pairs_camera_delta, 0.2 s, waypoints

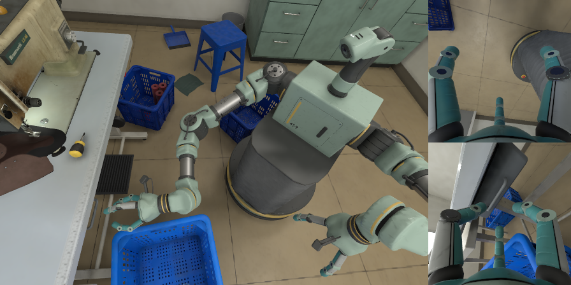R -322 228 671, -98 19 -2, 8 49 87, 53, tips 0 -35 147, 30 17 146, -30 17 146. L 303 269 582, -10 52 85, -74 -61 29, 142, tips 0 82 147, 71 -41 147, -71 -41 147. Camera 734, 10 -52 -85

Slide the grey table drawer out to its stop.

R: position x=-15 y=+2 z=-1 rotation rx=-0.4 ry=+0.2 rz=+2.2 grip=+1 thumb thumb_x=+0 thumb_y=+0 thumb_z=+0 index index_x=+0 index_y=+0 index_z=+0 middle middle_x=+0 middle_y=+0 middle_z=+0 | L: position x=+0 y=+0 z=+0
